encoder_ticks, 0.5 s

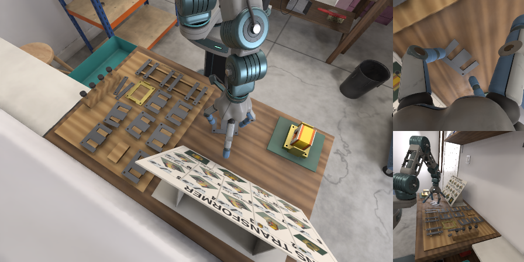R joints -4 -47 24 119 0 37 -64, 441 276 41, 0 0 -100, -41 91 0, 83, tips 0 -51 157, 124 0 139, 0 51 157, -124 0 138. Torso joints 591. Base. Camera 758 335 617, -37 -21 -91, -51 86 1
1999,1519,2316,3406,2050,2468,1325,83,0,-51,157,124,0,139,0,51,157,-124,0,138,591,0,0,2048

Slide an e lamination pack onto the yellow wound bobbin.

2000,1522,2336,3403,2050,2452,1322,83,0,-51,157,123,0,138,0,51,157,-124,0,138,591,0,0,2048
